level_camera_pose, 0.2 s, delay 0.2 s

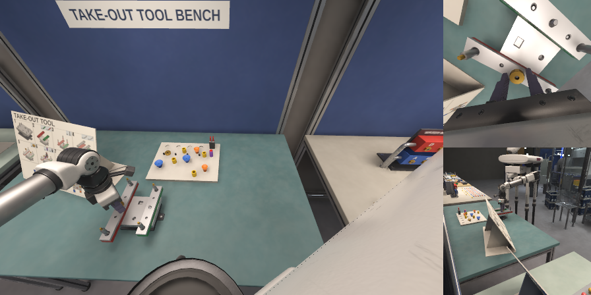R -351 536 271, 0 100 0, 68 0 -73, 36. Base. Camera 629, 0 70 72, 100 0 0
R412634318500600500568500427036 B500500500

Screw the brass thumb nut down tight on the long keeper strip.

R412634318500600500568500427000
